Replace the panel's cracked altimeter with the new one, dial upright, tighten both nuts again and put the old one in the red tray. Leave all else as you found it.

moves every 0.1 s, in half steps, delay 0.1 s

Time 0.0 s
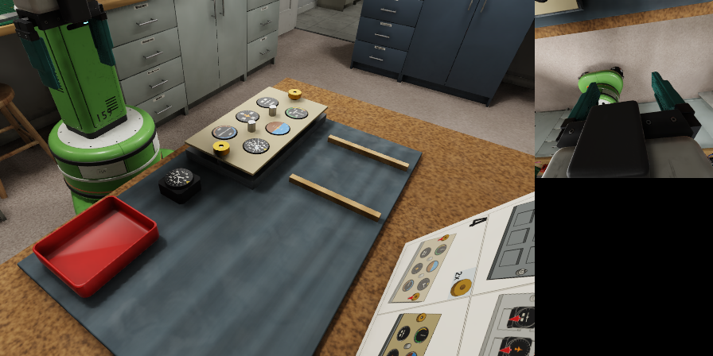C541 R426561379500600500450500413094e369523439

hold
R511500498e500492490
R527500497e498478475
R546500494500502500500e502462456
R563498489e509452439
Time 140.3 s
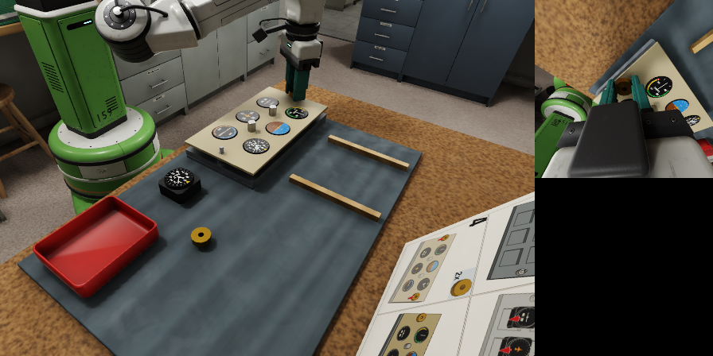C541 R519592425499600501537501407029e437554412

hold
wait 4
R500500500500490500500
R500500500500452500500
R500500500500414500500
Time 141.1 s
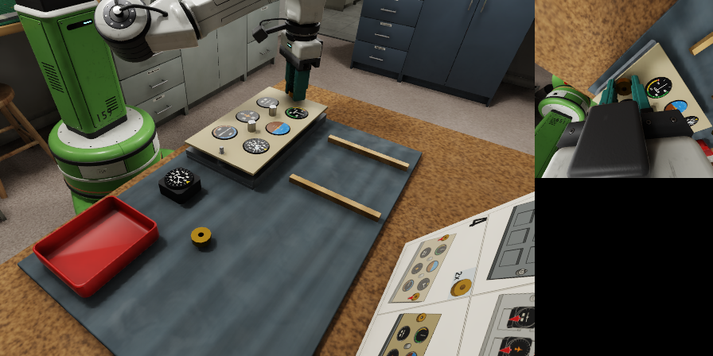C541 R519592425499600500544501410028e437553412

R500500500500398500500
R500500500500396500500
R498500500500394500500
R498500502500394498500
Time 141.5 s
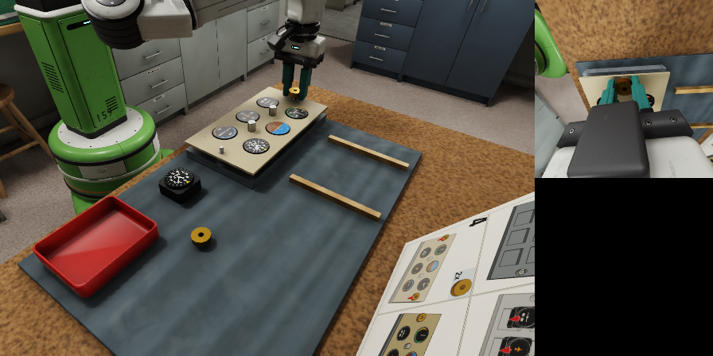C541 R519592425499600500593501464028e437544405

R498500502500394500500
R500500502500394500500
R500498502500394500500
R500498502500394500500
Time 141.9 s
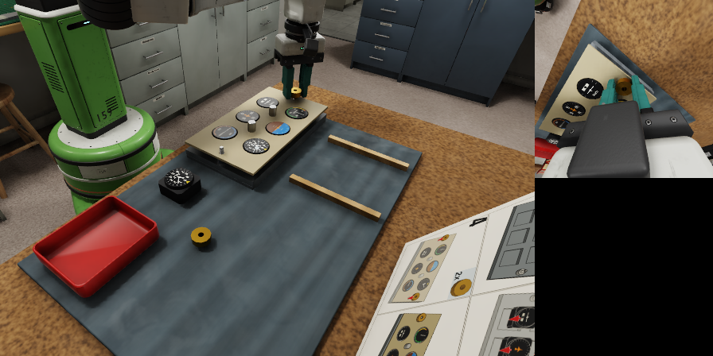C541 R519592425500600500591500540028e438534399

R500500500500394500500
R500500500500394500500
R500500500500394500500
R500500500502394500500
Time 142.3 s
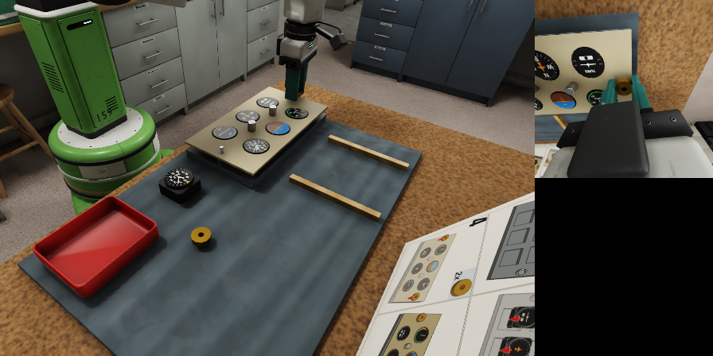C541 R519592425500600500536500593028e440524394

R500500500502394500500
R500500500500406500500
R500500502500444500500
R500500502500480500500
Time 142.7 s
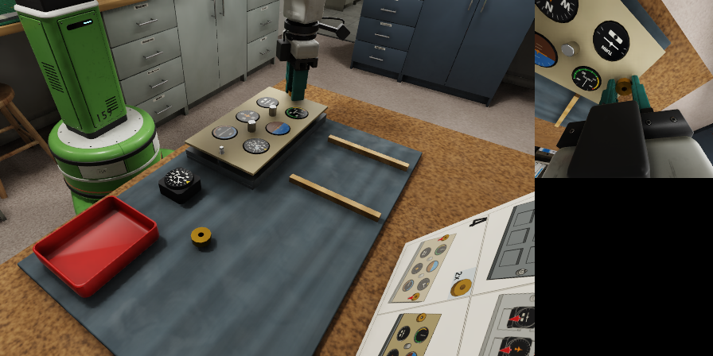C541 R519592426500600500467500594028e442514392

hold
hold
R500496500500500500500
hold
hold
R500500500500500500516
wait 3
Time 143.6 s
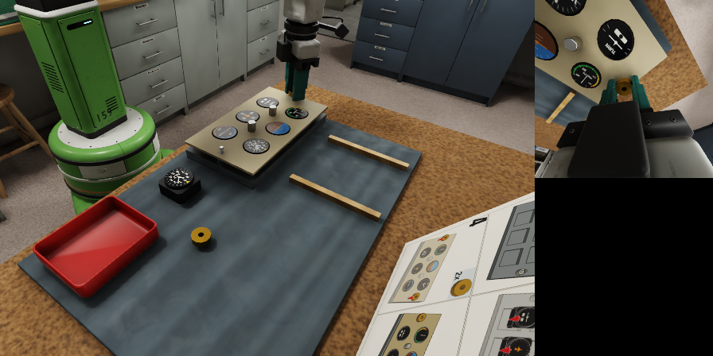C541 R519592426500600500462500593028e442513392

hold
hold
hold
hold
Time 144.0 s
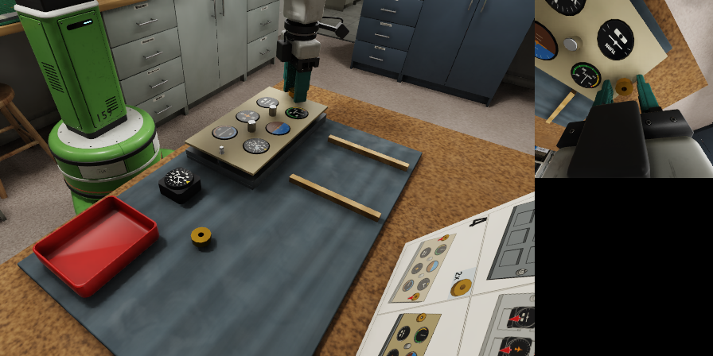C541 R519592426500600500462500593044e442514392

hold
R500498500500524500500
R500498500500568500500
R500500502500598500500
R500500502500608500500
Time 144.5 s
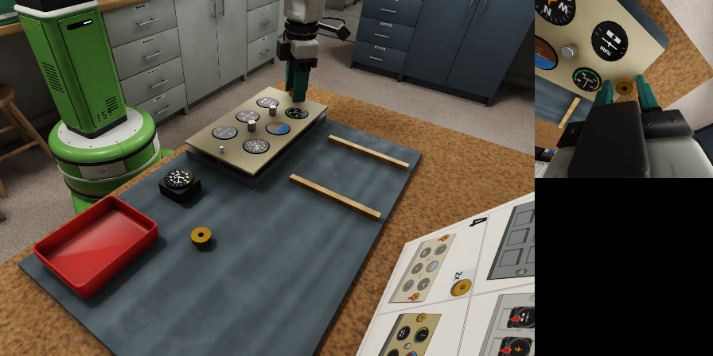C541 R519591425500600500484500599044e442516392

R500500500500610502500
R500500498500610502500
R500500500500610500500
R498500500498610500500
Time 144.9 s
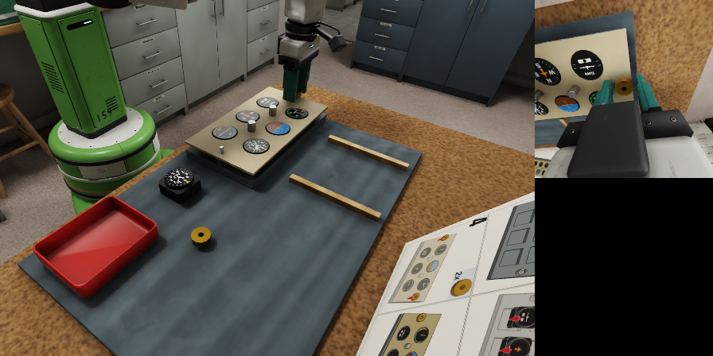C541 R519592425499600500561500579044e439526395

R500500500498610500500
R500500502500610500500
R502500502500610500500
R502500500500610502500
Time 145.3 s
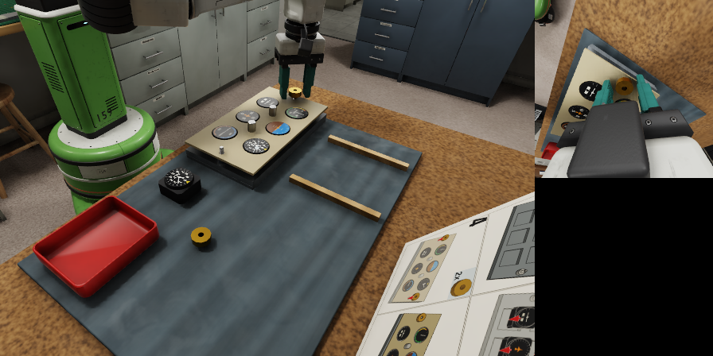C541 R519592425500600500600500510044e437537400

R500500500500608502500
R498500500500608500500
R500500500500610500500
R500500500500600500500
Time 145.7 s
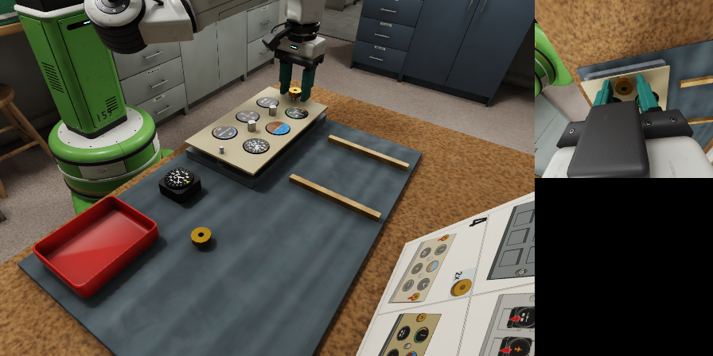C541 R519592425500600501576501435044e436549408

R500500502500560502500
hold
R502500500
hold
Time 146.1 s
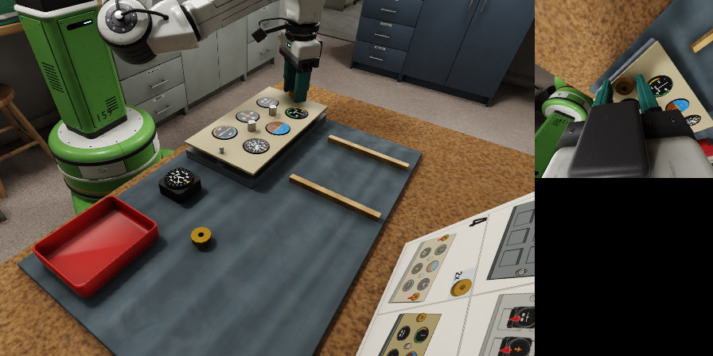C541 R519592425499600501537501407044e437555414

hold
R500498500500500500492
hold
hold
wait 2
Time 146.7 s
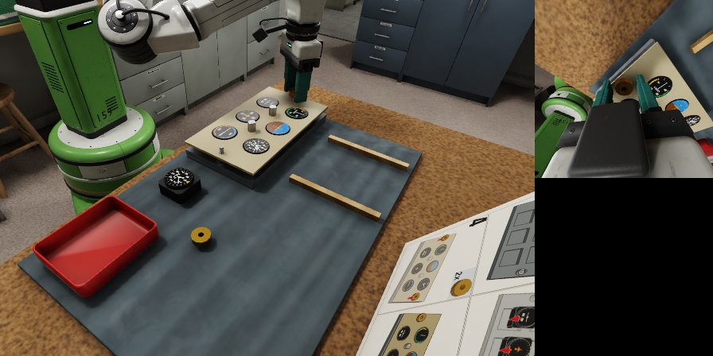C541 R519592425499600501537501407044e437555414

R500500500500500500492
hold
R500500500500500498492
hold
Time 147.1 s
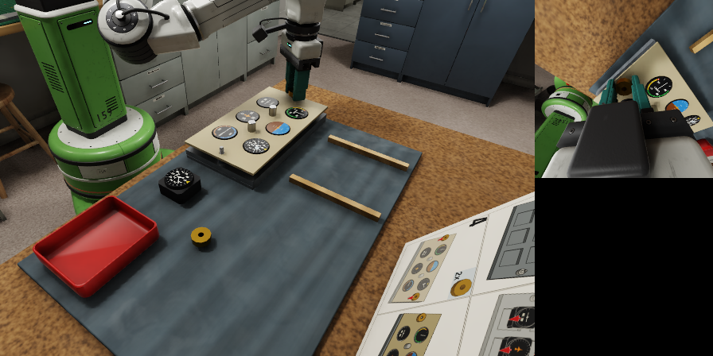C541 R519592425499600501537501407029e437555414

R500500500500500500500
hold
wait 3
R500500500500490500500
R500500500500452500500
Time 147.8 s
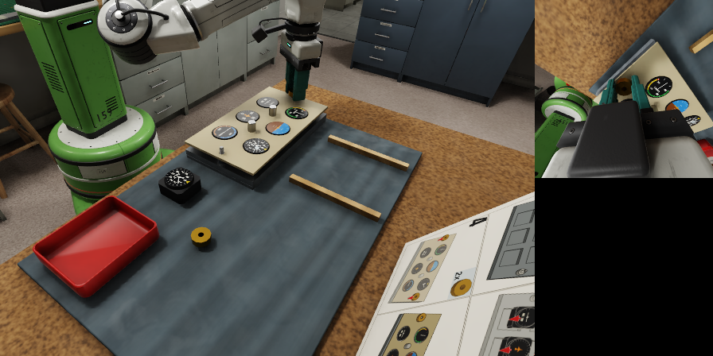C541 R519592425500600501537501407028e437555414

R500500500500414500500
R500500500500398500500
R500500500500394500500
R500500502500394500500
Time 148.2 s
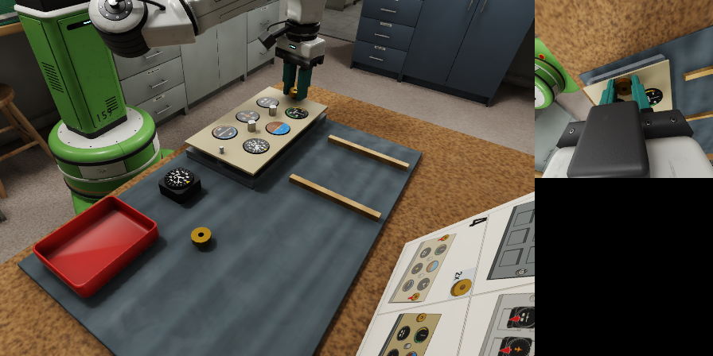C541 R519592425499600501579501439028e437548408

R498500502500394498500
R498500502500394498500
R498500500500394500500
R500500500500394500500
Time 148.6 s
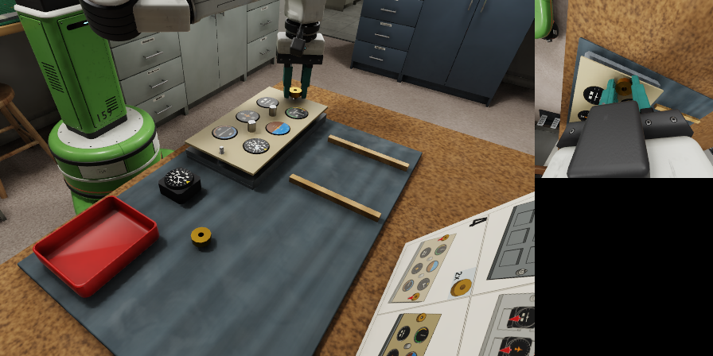C541 R519592425499600500599500513028e437538401

R502500500500394500500
R502500500500394500500
R500498500500396498500
R500498500500396498500
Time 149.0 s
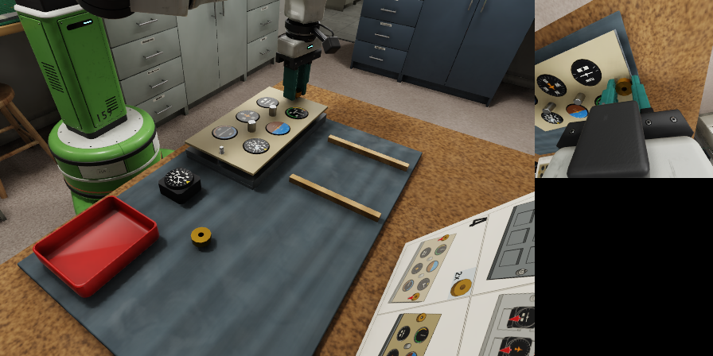C541 R519591425499600500561501579028e439528396

R500498500500394500500
R500498500500394500500
R500498500500404500500
R500498500500442500500
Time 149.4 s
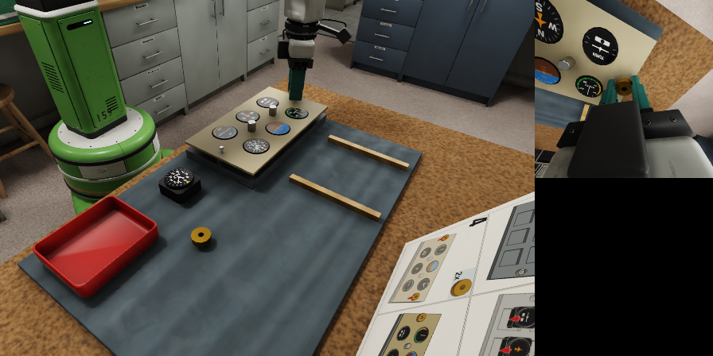C541 R519591426500600499488501599028e441518393

hold
hold
R500498500500500500500
hold
R500496500
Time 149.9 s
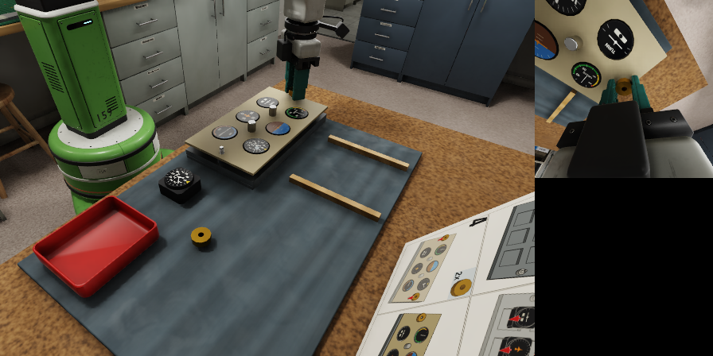C541 R519591426500600499463500593028e442515392

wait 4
R500498500
hold
hold
R500496500
hold
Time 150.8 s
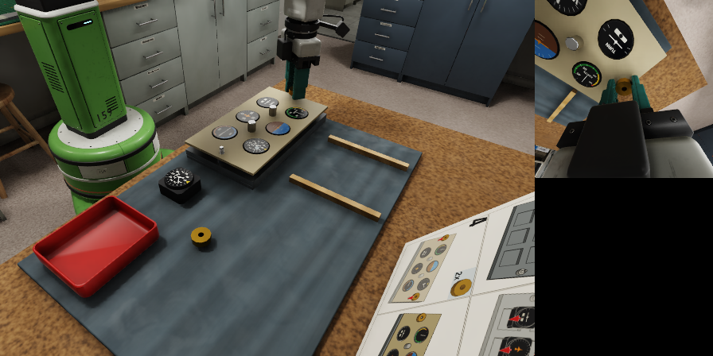C541 R519591426500600499463500593028e442515392

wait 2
R500498502
R500496502
hold
R500498500
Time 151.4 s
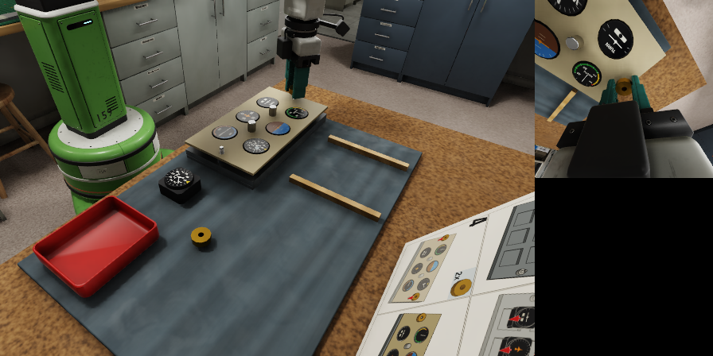C541 R519590426500600499463501593028e442514392

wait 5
R500500500500500500490
R498498500
hold
R500496500
R500496500
R500496500
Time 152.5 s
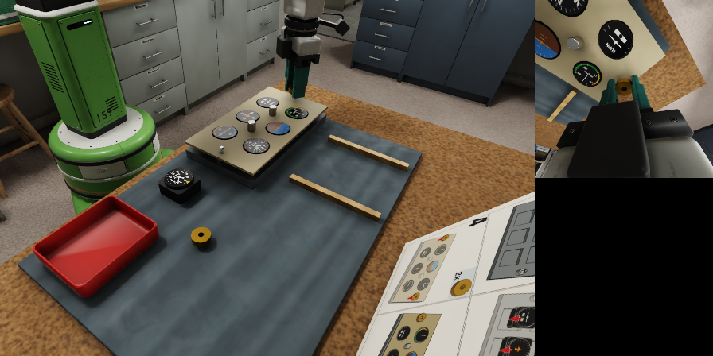C541 R519590426500600499463500593028e442514392

R500496500
R500496500
R500496500
R500496500
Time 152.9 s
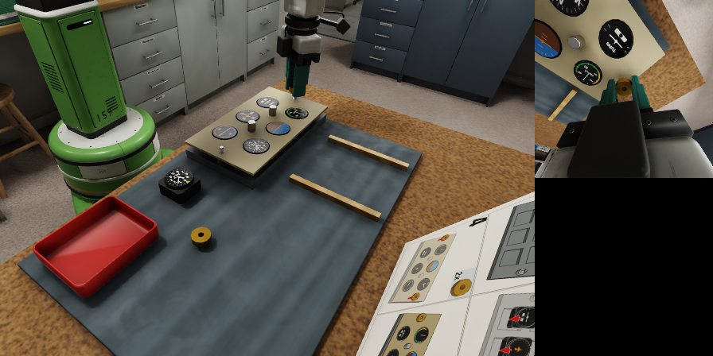C541 R519589426500600499463501593028e442514392

R500494500
hold
R498496500
R498496500
